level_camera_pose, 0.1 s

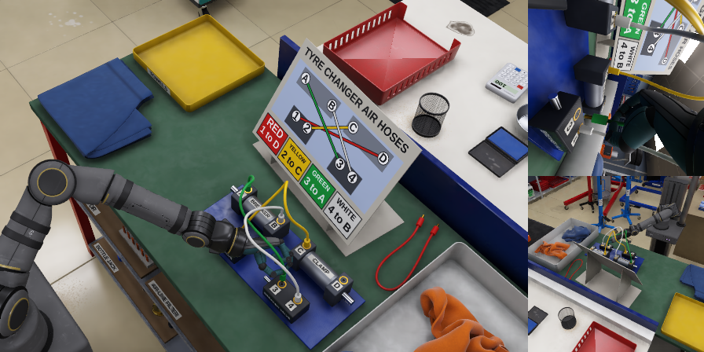R 95 1214 656, 56 53 -63, 81 -20 55, 0, tips 14 31 91, 15 46 92, 5 38 53. Base. Camera 1315, 3 80 61, 100 -4 0
R524803414556553437581480555000t500500500i500500500m500500500 B500500500

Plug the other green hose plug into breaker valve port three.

R524805414556555438581479554000t501507497i501494497
